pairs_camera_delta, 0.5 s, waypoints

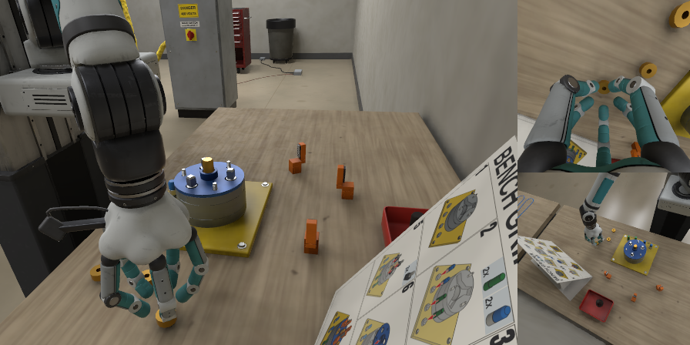R -124 156 450, 3 89 46, 71 -34 61, 34, tips 0 -25 146, 24 -8 147, 14 20 147, -15 20 147, -24 -8 147. Base. Camera 392, -4 -89 -46

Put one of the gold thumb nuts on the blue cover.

position x=+1 y=+29 z=+17 grip=+1 thumb thumb_x=+0 thumb_y=+0 thumb_z=+0 index index_x=+0 index_y=+0 index_z=+0 middle middle_x=+0 middle_y=+0 middle_z=-1 ring ring_x=+0 ring_y=+0 ring_z=+0 little little_x=+0 little_y=+0 little_z=+0
